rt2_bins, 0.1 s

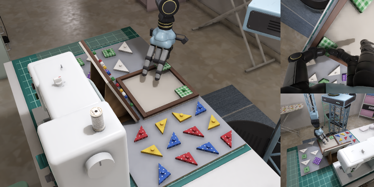R 500 114 67, -1 8 -100, -8 99 8, 6, tips 0 -17 158, 30 108 170, 0 12 160, -30 108 170. Camera 6 1019 863, 41 -60 -69, -84 -55 -2

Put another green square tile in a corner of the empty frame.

0 127 128 126 128 128 128 255 128 128 128 128 128 128 128 128 128 128 128 128
